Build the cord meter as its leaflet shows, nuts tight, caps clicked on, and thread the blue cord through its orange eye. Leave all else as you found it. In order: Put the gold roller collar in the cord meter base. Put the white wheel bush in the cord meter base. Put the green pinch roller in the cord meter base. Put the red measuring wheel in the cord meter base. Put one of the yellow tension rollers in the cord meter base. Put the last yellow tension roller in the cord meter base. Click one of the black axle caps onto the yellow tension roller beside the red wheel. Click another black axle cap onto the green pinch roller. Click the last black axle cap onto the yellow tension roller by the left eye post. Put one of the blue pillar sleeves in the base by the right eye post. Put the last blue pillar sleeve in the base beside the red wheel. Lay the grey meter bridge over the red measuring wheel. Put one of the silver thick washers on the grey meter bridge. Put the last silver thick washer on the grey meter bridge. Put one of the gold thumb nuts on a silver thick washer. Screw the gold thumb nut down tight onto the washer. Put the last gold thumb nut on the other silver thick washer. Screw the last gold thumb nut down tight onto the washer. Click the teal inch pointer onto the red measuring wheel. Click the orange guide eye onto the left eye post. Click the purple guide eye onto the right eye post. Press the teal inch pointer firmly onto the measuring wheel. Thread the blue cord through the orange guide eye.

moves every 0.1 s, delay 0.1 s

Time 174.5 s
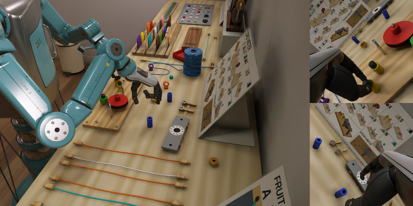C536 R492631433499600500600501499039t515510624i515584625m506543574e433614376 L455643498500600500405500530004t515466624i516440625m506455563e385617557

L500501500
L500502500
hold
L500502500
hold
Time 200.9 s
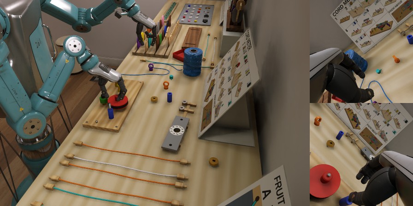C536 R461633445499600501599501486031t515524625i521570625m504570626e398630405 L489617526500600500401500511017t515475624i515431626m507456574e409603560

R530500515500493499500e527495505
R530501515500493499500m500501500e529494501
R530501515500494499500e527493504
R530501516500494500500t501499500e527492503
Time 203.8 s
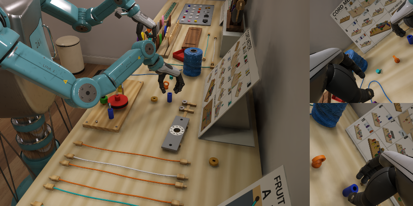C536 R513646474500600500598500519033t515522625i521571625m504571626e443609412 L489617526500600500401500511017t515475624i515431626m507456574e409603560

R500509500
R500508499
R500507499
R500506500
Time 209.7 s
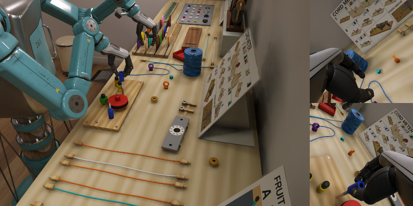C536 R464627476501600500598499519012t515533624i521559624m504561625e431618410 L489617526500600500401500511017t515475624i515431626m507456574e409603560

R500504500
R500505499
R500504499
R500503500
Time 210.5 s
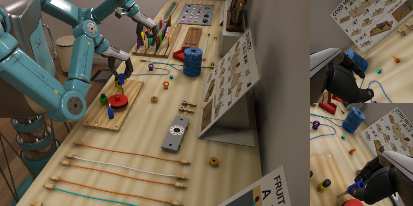C536 R464630476500600500598499519012t515533624i521559624m504561625e430619408 L489617526500600500401500511017t515475624i515431626m507456574e409603560

R500502500
R500503500
R500503500
R500502500
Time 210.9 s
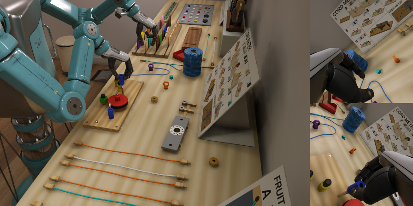C536 R464631476500600500598500519012t516533624i521559624m504560625e430619408 L489617526500600500401500511017t515475624i515431626m507456574e409603560

R500503500
R500505500e501499497
R500506500
R500506500
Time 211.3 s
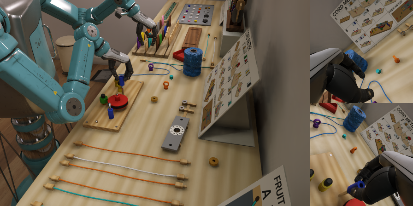C536 R464633476500600500598500519012t516533624i521559624m504560625e430620407 L489617526500600500401500511017t515475624i515431626m507456574e409603560

R500506500
R500505500
R500505500
R500506500
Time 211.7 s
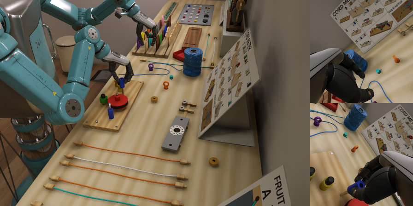C536 R464635476500600500598500519012t516533624i521559624m504560625e429620406 L489617526500600500401500511017t515475624i515431626m507456574e409602560

R500506500
R500506500
R500506500
R500506500
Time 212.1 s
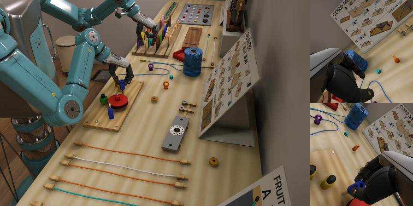C536 R464638476501600500598499519012t516533624i521559624m504560625e428621405 L489617526500600500401500511017t515475624i515431626m507456574e409602560

R500505500
R500506500
R500506500
R500506500
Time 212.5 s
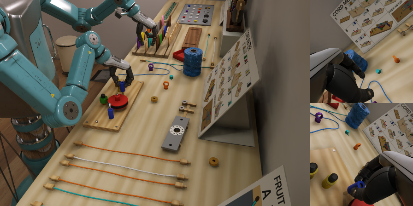C536 R464640476500600500598499519012t516533624i521559624m504560625e427621405 L489617526500600500401500511017t515475624i515431626m507456574e409602560

R500506500
R500506500
R500506500
R500506500
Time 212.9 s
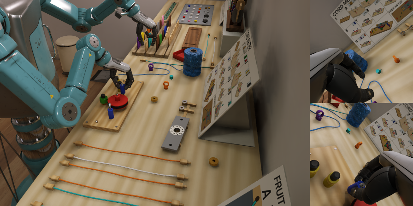C536 R464643476500600500598500519012t516533624i521559624m504560625e427622404 L489617526500600500401500511017t515475624i515431626m507456574e409602560

R500506500
R500505500
R500505500
R500505500
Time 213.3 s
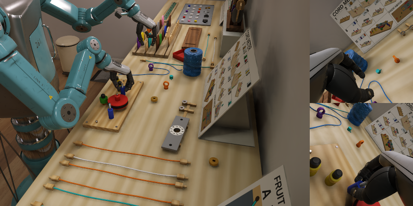C536 R464645476500600500598500519012t516533624i521559624m504560625e426622403 L489617526500600500401500511017t515475624i515431626m507456574e409602560

hold
R500502500
hold
R500501500
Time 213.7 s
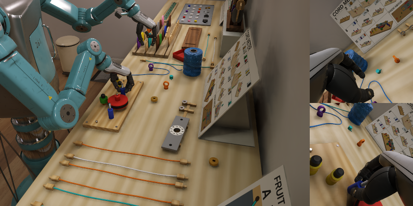C536 R464647476501600500598499519012t516533624i521559624m504560625e425622403 L489617526500600500401500511017t515475624i515431626m507456574e409602560

R500501500
R500502500
Rt499507498i500498500
R500501500
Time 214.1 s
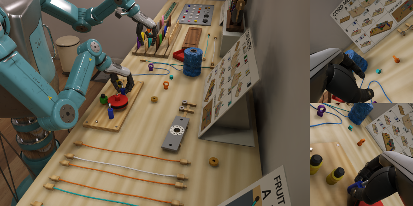C536 R464647476501600500598499519012t516533624i521559624m504560625e425622403 L489617526500600500401500511017t515475624i515431626m507456574e409602560

R500501500
R500501500
R500501500
hold
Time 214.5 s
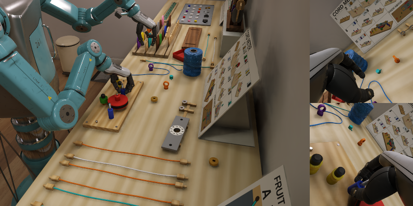C536 R464648476501600500598499519012t516533624i521560625m504560625e425622402 L489617526500600500401500511017t515475624i515431626m507456574e409602560

hold
Rt500504499i500499499m500498499
Rt501500500i500500501m500499500
Rt500499500i500501500m500501500
Rt500498500i500502500m500502500
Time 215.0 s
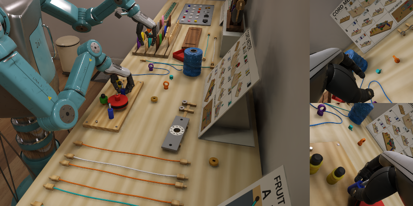C536 R464648476501600500598499519014t516532624i521560626m504561625e425622402 L489617526500600500401500511017t515475624i515431626m507456574e409602560

Rt500498500i500503500m500503500
Rt500497500i500503500m500503500
Rt500497500i500504500m500504500
Rt499497500
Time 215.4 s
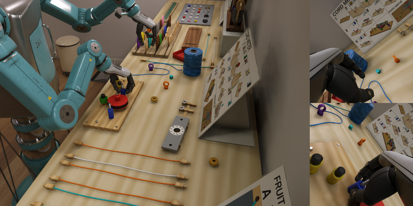C536 R464648476500600500598499519019t516529624i521563625m504564625e425622402 L489617526500600500401500511017t515475624i515431626m507456574e409602560

Ri500503500
Rm500501500
Rt500497500i500504500m500503500
Rt500497500m500503500
R500499500
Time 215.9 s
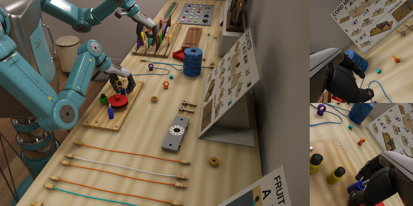C536 R464648476500600500598499519026t515527624i521567625m504567625e425622402 L489617526500600500401500511017t515475624i515431626m507456574e409602560

hold
Rt500499500
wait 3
R500496500
R500492500
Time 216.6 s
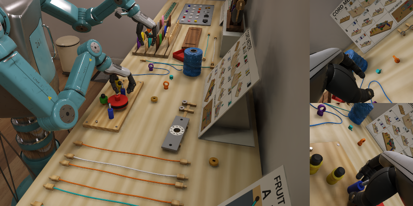C536 R464648476500600500598499519031t515524624i522570625m504570625e425622402 L489617526500600500401500511017t515475624i515431626m507456574e409602560

R500487500
R500484500e508496504
R500481500
R500480500
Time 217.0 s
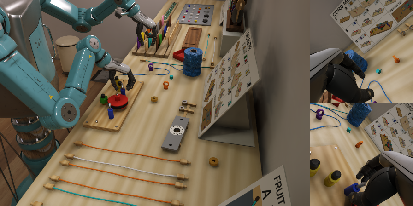C536 R464643476500600500598499519031t515524624i522570625m504570625e427622404 L489617526500600500401500511017t515475624i515431626m507456574e409603560

R500479501
R500480501
R500488500
hold
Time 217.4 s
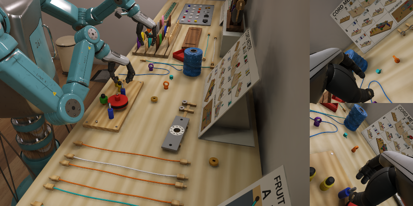C536 R464634476500600501598499519031t515524624i522570625m504570625e429620407 L489617526500600500401500511017t515475624i515431626m507456574e409603560

hold
R500500500
R502499498t500498500i500502500m500502500
R512495488500503500500
R522493476500507500500t500497500i500503500m500503500
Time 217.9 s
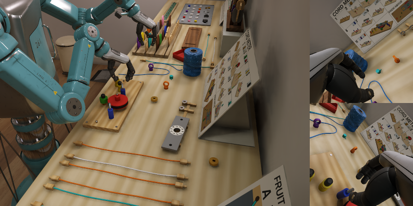C536 R464633476500600500598499519032t515524624i522570625m504570625e430620407 L489617526500600500401500511017t515475624i515431626m507456574e409603560

R527496470500509500500t500495500i500505500m500505500
R529501468500509500500t500497500i500502500m500503500
R529504468500509500500t500493500i500506500m500507500e506496478
R529505468500508500500t500498500i500502500m500502500
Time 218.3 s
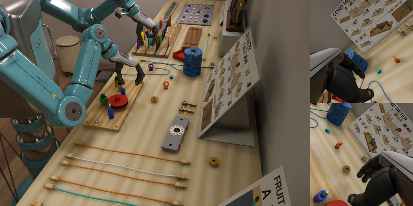C536 R475631464500600500600500508040t515519624i522575625m504575625e432619401 L489617526500600500401500511017t515475624i515431626m507456574e409603560

R529504468500508500500t500493500i500507500m500506500
R529503469499509500500t500498500i500502500m500502500
R529504469499509499500t500493500i499507500m500507500
R529504469500509499500t500498500i499502500m500502500
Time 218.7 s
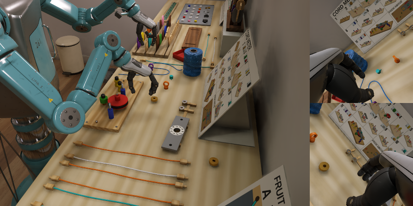C536 R488633451500600500600500495052t515514624i522580625m504580626e434617393 L489617526500600500401500511017t515475624i515431626m507456574e409603560

R529504468500509500500t500493500i500506500m500506500
R529504468500508500500t501492500i500507500m500507500
R529504469500508499500
R529505469500509499500e506492488
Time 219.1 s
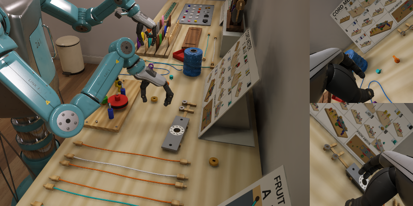C536 R500635437500600500598500483065t515507624i521587625m504587626e436615387 L489617526500600500401500511017t515475624i515431626m507456574e409603560

R527510471500508500500t500499500
R524516474500507500500
R519520480500505499500
R515521485500504499500
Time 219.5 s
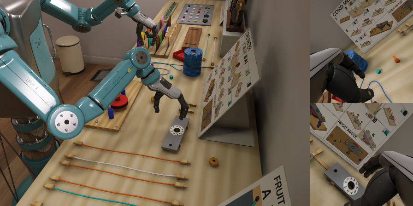C536 R512639425500600500596500471072t515503624i521590625m504590626e438612383 L489617526500600500401500511017t515475624i515431626m507456574e409602560

R510518490
R506512494500501500500
R502506497
hold
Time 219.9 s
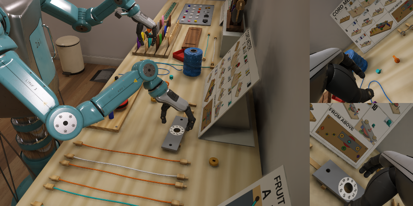C536 R517647421500600500595500468071t515503624i521590625m504590626e438612383 L489617526500600500401500511017t515475624i515431626m507456574e409602560

R500501500
hold
hold
R500501501
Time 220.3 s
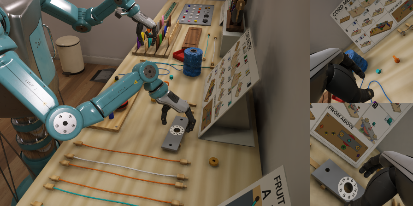C536 R517647420500600500595500468071t515503624i521590625m504590626e437613383 L489617526500600500401500511017t515475624i515431626m507456574e409602560

R500504501t500501500
R500507500500501500500t500505500i500497500m500498499
R500509500t500503500m500498500
R500511500t500504500
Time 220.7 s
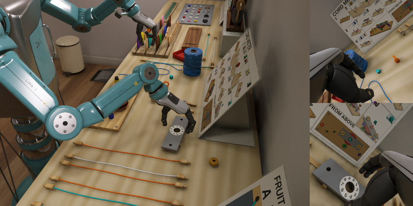C536 R517649420500600500594500467068t515506624i521588625m504589625e437613383 L489617526500600500401500511017t515475624i515431626m507456574e409602560

R500511500t499500500m500499500
R500510500t500499500
R501509500t500499500
R501506500
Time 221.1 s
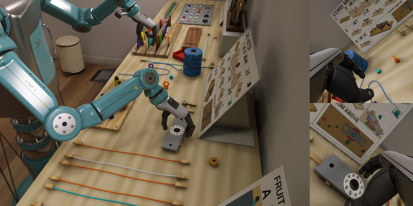C536 R517653420500600500594500467065t515507624i521587625m504588625e436614384 L489617526500600500401500511017t515475624i515431626m507456574e409602560

R500504500
R500502500
hold
hold
